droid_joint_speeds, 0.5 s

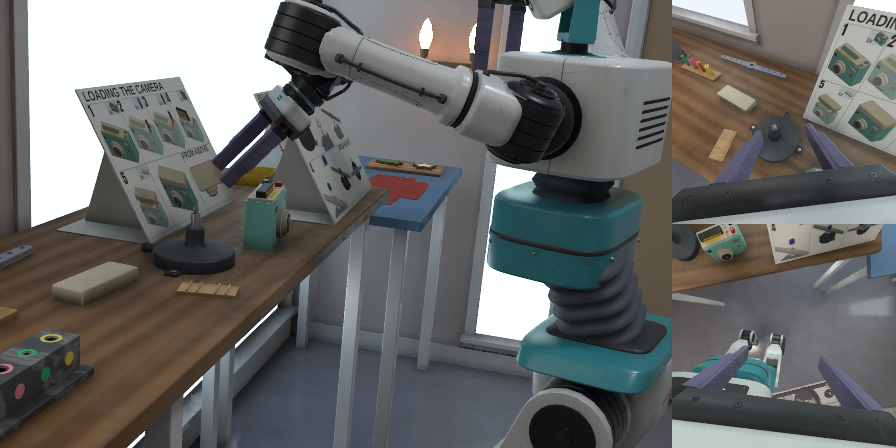R joints 143 44 -89 111 -39 109 -103, 270 -176 351, 0 0 -100, 0 -100 0, 128. L joints 111 34 -108 107 -115 96 -57, 558 247 158, 50 45 -74, 76 -63 13, 79. Torso joints 343. Base. Camera -347 1300 430, 52 -82 -25, -83 -55 8

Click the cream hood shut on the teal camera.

[0.00, 0.00, 0.00, 0.00, 0.00, 0.00, 0.00, 0.00, -0.07, 0.43, 0.10, -0.41, 0.28, -0.14, -0.22, 0.43, 0.000, 0.000, 0.000, 0.000]
